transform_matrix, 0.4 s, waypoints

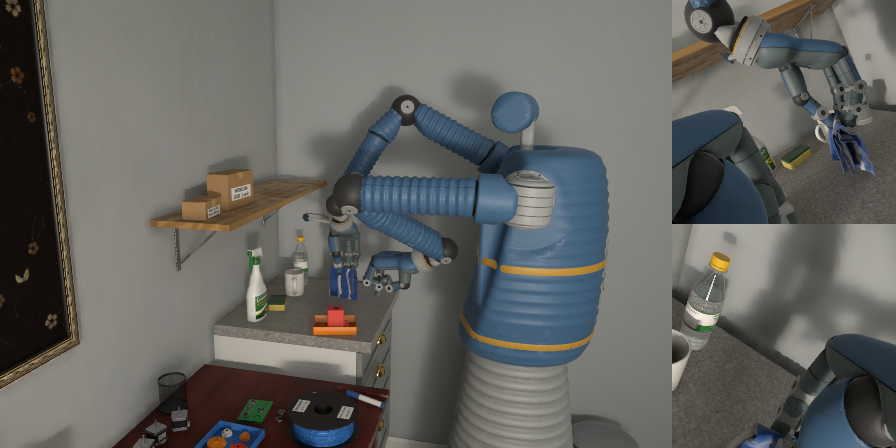R 661 -261 1018, 0 0 -100, 0 -100 0, 0, tips 28 66 196, 37 90 199, 7 86 198, -22 85 194. L 472 -77 1002, 37 -19 -91, -91 12 -40, 0, tips 36 -69 129, 32 -76 198, 11 -70 120, -18 -65 107. Camera 128 1709 1637, 26 -94 -21, -96 -27 0
right matrix: 1.000 0.000 0.001 0.661 0.000 -1.000 0.002 -0.261 0.001 -0.002 -1.000 1.018; gripper: 0.000; thumb: 0.028 0.066 0.196; index: 0.037 0.090 0.199; middle: 0.007 0.086 0.198; ring: -0.022 0.085 0.194
left matrix: -0.186 -0.909 0.374 0.472 -0.974 0.122 -0.190 -0.077 0.128 -0.400 -0.908 1.002; gripper: 0.000; thumb: 0.036 -0.069 0.129; index: 0.032 -0.076 0.198; middle: 0.011 -0.070 0.120; ring: -0.018 -0.065 0.107

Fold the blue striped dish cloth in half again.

right matrix: 1.000 0.005 0.000 0.661 0.005 -1.000 0.002 -0.261 0.000 -0.002 -1.000 1.018; thumb: 0.030 0.083 0.189; index: 0.036 0.076 0.194; middle: 0.008 0.083 0.197
left matrix: -0.186 -0.909 0.374 0.472 -0.974 0.122 -0.190 -0.077 0.127 -0.400 -0.908 1.002; thumb: 0.037 -0.070 0.128; index: 0.031 -0.077 0.198; middle: 0.010 -0.070 0.119; ring: -0.019 -0.064 0.107
